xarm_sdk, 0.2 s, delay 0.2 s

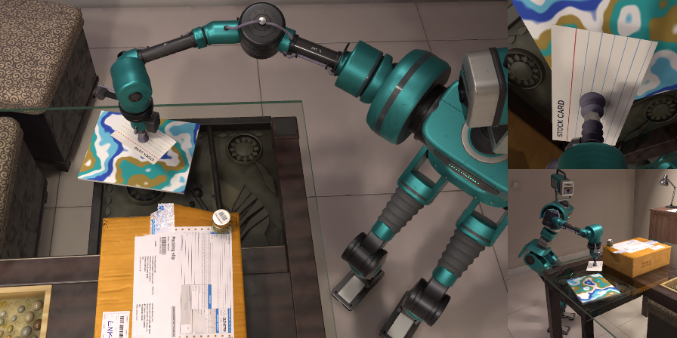R 420 -589 105, 0 0 -100, -89 -45 0, 0. Camera 846 44 1158, -43 -32 -85, -65 76 4
arm.set_servo_cartesian([420.2, -589.1, 105.5, 180.0, 0.1, -63.0])
arm.set_gripper_position(0)

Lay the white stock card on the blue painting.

arm.set_servo_cartesian([403.4, -629.8, 34.9, 180.1, -0.2, -67.6])
